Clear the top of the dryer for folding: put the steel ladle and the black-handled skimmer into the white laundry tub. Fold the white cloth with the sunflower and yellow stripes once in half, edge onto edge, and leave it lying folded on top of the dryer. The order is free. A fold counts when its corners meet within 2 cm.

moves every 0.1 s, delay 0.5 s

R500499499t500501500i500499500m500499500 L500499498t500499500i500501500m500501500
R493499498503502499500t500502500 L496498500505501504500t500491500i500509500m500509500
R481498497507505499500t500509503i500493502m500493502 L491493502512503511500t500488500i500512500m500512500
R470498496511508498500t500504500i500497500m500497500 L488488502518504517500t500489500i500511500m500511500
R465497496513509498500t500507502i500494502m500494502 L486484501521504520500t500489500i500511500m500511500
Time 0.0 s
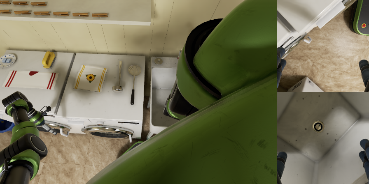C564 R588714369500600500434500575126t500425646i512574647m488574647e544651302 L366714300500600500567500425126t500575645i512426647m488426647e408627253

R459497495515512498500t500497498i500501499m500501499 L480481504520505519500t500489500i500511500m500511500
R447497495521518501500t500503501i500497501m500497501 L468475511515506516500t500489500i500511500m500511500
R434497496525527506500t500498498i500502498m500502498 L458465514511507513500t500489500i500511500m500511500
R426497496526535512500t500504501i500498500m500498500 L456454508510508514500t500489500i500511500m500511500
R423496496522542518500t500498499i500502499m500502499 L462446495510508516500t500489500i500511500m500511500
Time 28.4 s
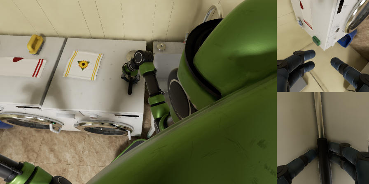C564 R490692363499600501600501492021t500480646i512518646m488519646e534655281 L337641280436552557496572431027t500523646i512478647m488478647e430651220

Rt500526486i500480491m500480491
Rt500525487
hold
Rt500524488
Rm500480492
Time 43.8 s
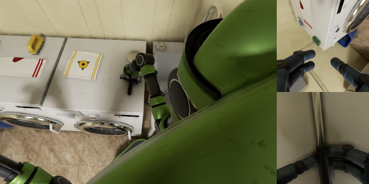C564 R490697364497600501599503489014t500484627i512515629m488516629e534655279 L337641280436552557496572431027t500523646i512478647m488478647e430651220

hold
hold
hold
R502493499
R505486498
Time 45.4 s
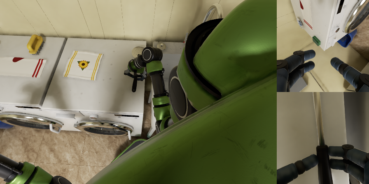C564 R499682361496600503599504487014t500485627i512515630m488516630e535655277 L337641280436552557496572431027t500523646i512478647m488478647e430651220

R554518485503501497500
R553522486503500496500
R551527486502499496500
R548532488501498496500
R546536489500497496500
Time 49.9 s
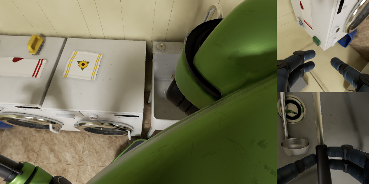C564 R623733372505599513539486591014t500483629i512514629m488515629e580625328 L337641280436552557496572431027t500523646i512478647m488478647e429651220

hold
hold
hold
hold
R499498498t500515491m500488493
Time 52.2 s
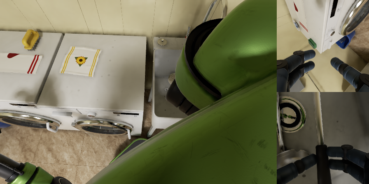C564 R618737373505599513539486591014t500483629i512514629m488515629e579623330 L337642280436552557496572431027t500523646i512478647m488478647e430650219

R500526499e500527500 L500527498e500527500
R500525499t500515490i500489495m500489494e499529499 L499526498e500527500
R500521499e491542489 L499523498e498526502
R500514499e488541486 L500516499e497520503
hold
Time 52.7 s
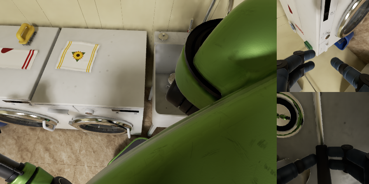C564 R618736373505599513539486591014t500483629i512514629m488515629e579622331 L337642280436552557496572431027t500523646i512478647m488478647e430650219

R500501499 L500502499
hold
hold
hold
Rt500513492i500490496m500489494
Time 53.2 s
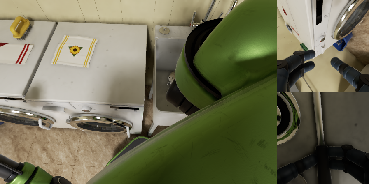C564 R618735373505599513539486591014t500484628i512514629m488515629e577627328 L337641280436552557496572431027t500523646i512478647m488478647e429650220

Rt500506497i500495499m500495498
Rt500499500i500499500m500500501
Rt500498500i500501500m500502500
Rt500497500i500503499m500503499
Rt500497500i500504499m500504499
Rt500495500i500507500m500506500
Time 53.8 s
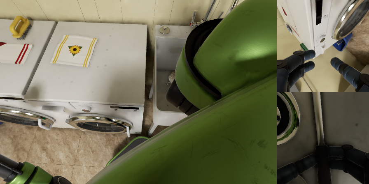C564 R618735373505599513539486591014t500484628i512514629m488515630e576628327 L337641280436552557496572431027t500523646i512478647m488478647e429651220

Ri500506501
Rt500497500i500505501
hold
hold
hold
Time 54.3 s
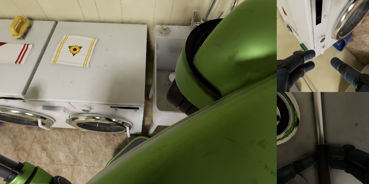C564 R618735373505599513539486591020t500480629i512517629m488518630e576628327 L337641280436552557496572431027t500523646i512478647m488478647e429651220

R502487500501501499500
R505474501501503498500
R510461502502507496500m500501500
R516454504504511493500
R524450505505518489500
R531448507506524485500
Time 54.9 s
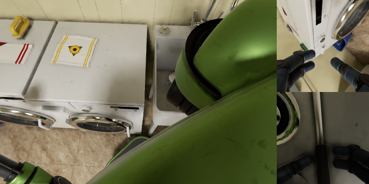C564 R618735373505599513539486591030t500476629i512523630m488523630e576628327 L337641280436552557496572431027t500523646i512478647m488478647e429651220

R533451506506530482500
R530456505505534481500
R522465500503537482500
R514471497502538484500
R504478493501539486500
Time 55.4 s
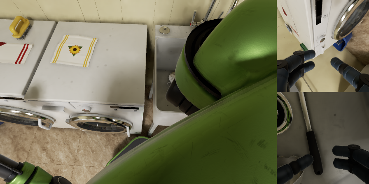C564 R623720375514598516548479585030t500476629i512523630m488524630e570638318 L337641280436552557496572431027t500523646i512478647m488478647e429651220

R496483490500539487500
R486489488499540489500
R478492488498540490500
R468495489497541493500
R460496492496541495500
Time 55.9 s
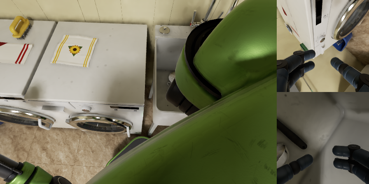C564 R635702376545589506575459552030t500476629i512523630m488524630e568639317 L337641280436552557496572431027t500523646i512478647m488478647e429651220

R451497496496541497500
R446498499496539499500
R458498500498529500500
R476498499
hold
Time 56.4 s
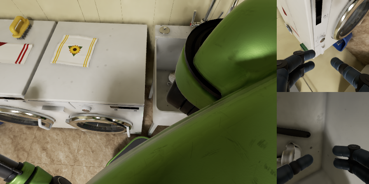C564 R630697372553580474584446505030t500476629i512523630m488524630e564641317 L337641280436552557496572431027t500523646i512478647m488478647e429651220

hold
hold
hold
hold
Rt500498502i500502502m500501502
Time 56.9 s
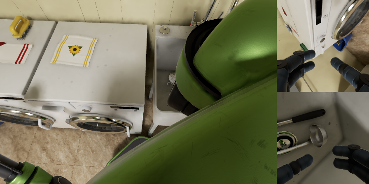C564 R611696370536578448575443467030t500476629i512523630m488524630e560641319 L337641280436552557496572431027t500523646i512478647m488478647e429651220

Rt500488511i500511510m500511510
Rt500470517i500529517m500529517
Rt500458515i500543515m500543515
Rt500464508i500539507m500539507
hold
Rt500488498i500510498m500510498
hold
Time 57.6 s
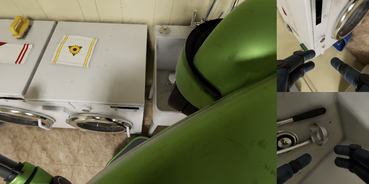C564 R611696370535578448575443467042t500470635i512529636m488529636e560641319 L337641280436552557496572431027t500523646i512478647m488478647e429651220

hold
R476497503500513501500t500507500i500493500m500493500
R452493507500525503500t500512500i500488500m500488500
R433488511500532505500i500488500m500488500
R429483513502532507500t500510499i500489499m500489499
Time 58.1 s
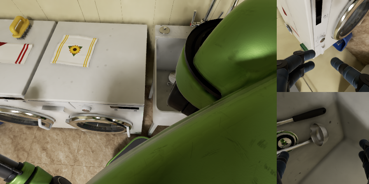C564 R611696370535578448575443467126t500427646i512573647m488573647e560641319 L337641280436552557496572431027t500523646i512478647m488478647e429651220

R430476515504528509500t500511500i500489500m500489500
R433470517507524509500t500511500i500488500m500489500
R438462519509518510500t500512500i500487500m500488500
R442456520511514510500t500511500i500488500m500488500
R446450521512509510500t500511500i500488500m500488500
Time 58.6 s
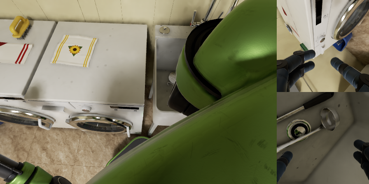C564 R595694373518579441566446448108t500437646i512561647m488562647e557641320 L337641280436552557496572431027t500523646i512478647m488478647e429651220

R450446522514505509500t500512500i500488500m500488500 L503499501500502500500
R452443523514501509500t500512500i500488500m500488500 L517498515496512499500
R454442523515499508500t500512500i500488500m500488500 L534497531492524499500
R455442523515496508500t500512500i500488500m500488500 L547496543489532502500
R455443523515494507500t500509500i500493500m500492500 L551496547489536505500
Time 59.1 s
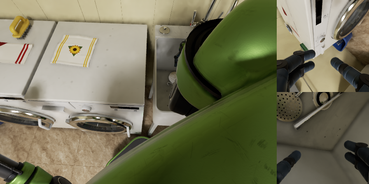C564 R567680382490586450553461424075t500453646i512544647m488545647e551644318 L337641280436552557496572431027t500523646i512478647m488478647e429651220

R453445523514492507500t500508498i500494499m500494499 L552496548489536506500
R449447523514490506500t500503500i500497500m500497500 L552496548488535507500
R444452522513488505500t500506498i500495499m500495499 L552497548486534507500
R440458521512486504500t500514496i500490497m500489497 L552498548485533507500
R435465519510484503500t500503500i500498500m500498500 L552498549483532506500
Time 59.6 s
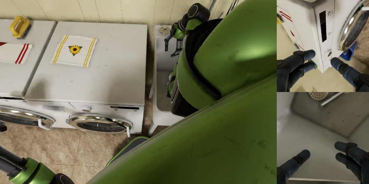C564 R547656392480593469556485419041t500470646i512527647m488528647e547643321 L349640291452557567477565428027t500523646i512478647m488478647e430651222

R431473518509483501500t500507498i500494499m500494499 L552497549483532506500
R427481516508483499500t500493503i500504502m500504502 L552498550481531506500
R425488514507484498500 L553498550481530506500
R424495510507485497500t500494502 L553498549480528506500
R424501509507485496500 L552499548480527506500
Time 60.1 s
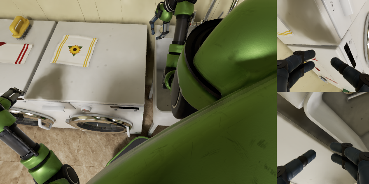C564 R523636403477596484570504428020t500482643i512519645m488519645e542637331 L372639312482568571436547439027t500523646i512478647m488478647e432649229

R424506506506486495500 L550501547480525506500
R424509506506487495500 L548503545480523505500
R425512504506488495500 L546505543480520504500
R427515503506488495500 L545506542479518503500
R431517501506489495500 L544507541480517504500
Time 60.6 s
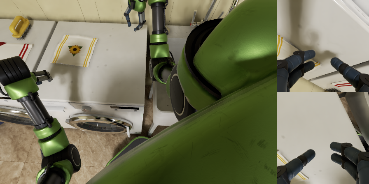C564 R492630410483598489585509448027t500477645i512521646m488522647e528631339 L395639333503586551410525463027t500523646i512478647m488478647e434642247

R436520501506490495500 L544507541482517505500
R444523500505492495500 L544508540486519507500
R453526500504494496500 L542507537489519509500
R470519499503496498500 L530505525494514507500
R485510499 L516502512
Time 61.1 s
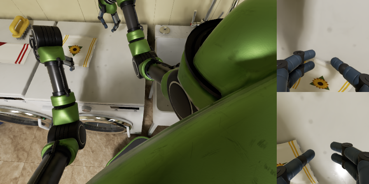C564 R460635413493600494594505467028t500477645i512522647m488522647e510625341 L416642352509598520401511488027t500523646i512478647m488478647e440629266

hold
hold
hold
hold
hold
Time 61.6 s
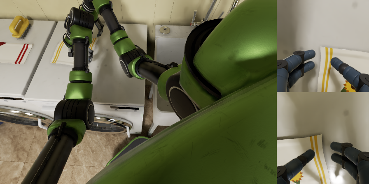C564 R440645413500600499597500477028t500477645i512522647m488522647e498620340 L432645367501600499401501512027t500523646i512478647m488478647e451613281

R501499499 L499499498
R501499499
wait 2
R500512500 L499512499
R499525502 L498524500
R498534502 L498533500
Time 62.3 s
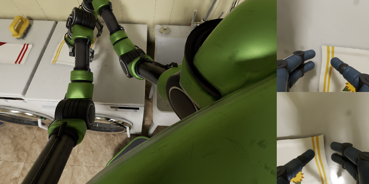C564 R439645414499600500597501477028t500477645i512522647m488522647e497620339 L433645368500600500401500513027t500523646i512478647m488478647e451613282

R498531501 L499531500
R499520499 L500520499
L500509499
Lt500501500
hold
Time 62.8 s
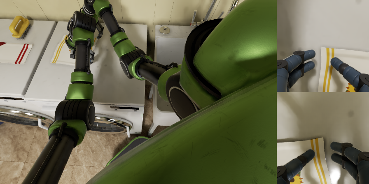C564 R439650415499600500597501477028t500477645i512522647m488522647e498621339 L432650368500600500401500513027t500523646i512478647m488478647e451613281

hold
Rt500503500i500496500m500496500 Lt500497501i500505500m500505500
Rt500504500i500495500m500495500 Li500506500m500506500
Rm500495500 Lt500497501
Rt500504501i500495500m500495500 Lt500495500i500506500m500506500
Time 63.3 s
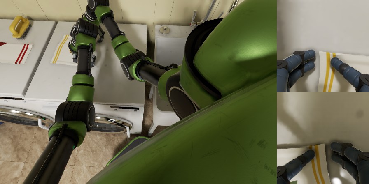C564 R438656415499600500597501477027t500477645i512522647m488522647e498622338 L432657369500600500401500512027t500522645i512478647m488478647e451615281

Rt500504501i500495500m500495500 Lt500495500i500506500m500506500
Rt500504500i500495500m500495500 Lt500495500i500506500m500506500
Rt500505500i500495500m500495500 Lt500496500i500506499m500506499
Rt500505500i500495500m500494500 Lt500496500i500506499m500506499
Rt500505500i500495500m500494500 Lt500496501i500506500m500506500
Rt500505500i500495500m500494500 Lt500496501
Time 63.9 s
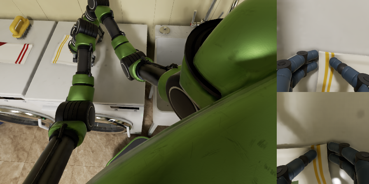C564 R438656415499600500597501477019t500481645i512517647m488517647e498622338 L432656369500600500401500512018t500519645i512484647m488484647e451615281

Rt500505500i500495500m500494500 Lt500496500i500505500m500505500
Rt500505500i500495500m500494499 Lt500501500i500506500m500506500
Rt500505500i500494500m500493499 Lt500495498i500505498m500505498
Rt500501500i500494499 Lt500485493i500512494m500512494
Rt500505498i500495498m500494498 Lt500475487i500518489m500518489
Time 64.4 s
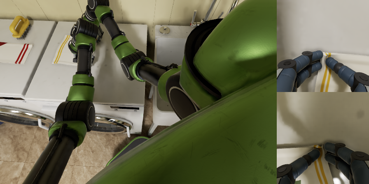C564 R438656415499600500597501477006t500487645i512510647m488510647e498622338 L432656369500600500401500512003t500513645i512492646m488492646e451615281

Rt500516492i500488494m500486493 Lt500473485i500520488m500521488
Rt500525485i500482489m500479488
Rt500526484i500481489m500478487
hold
hold
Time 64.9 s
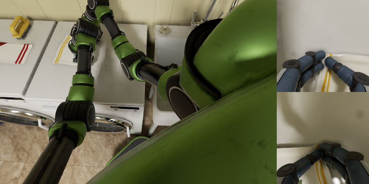C564 R438656415499600500597501477000t500491646i512504647m488504648e498622338 L432656369500600500401500512000t500512645i512497647m488496647e451615281

Rt500522487
R499499499 L499501498
R493491500501500502500 L493493499500500501500
R485482501501500504500 L484484500500500503500
R477476503502500507500 L476476501501500505500
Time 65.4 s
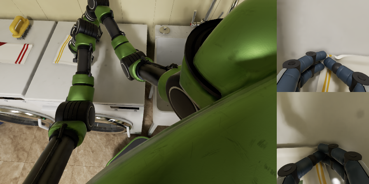C564 R438657415499600500597501477000t500496643i512499645m488502646e498622338 L432657369500600500401500513000t500510644i512498646m488496646e451615281

R475475502502500507500t500519488 L474474502501500505500
R482482501502500506500 L481482501501500504500
hold
hold
R500499499
hold
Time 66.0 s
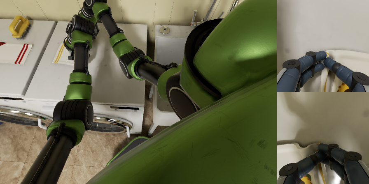C564 R433651416494600501597506477000t500499642i512499645m488500645e497620339 L426651369496600501401496513000t500510644i512498646m488497646e450613281

L500499498
hold
R500499498
R500499498
hold
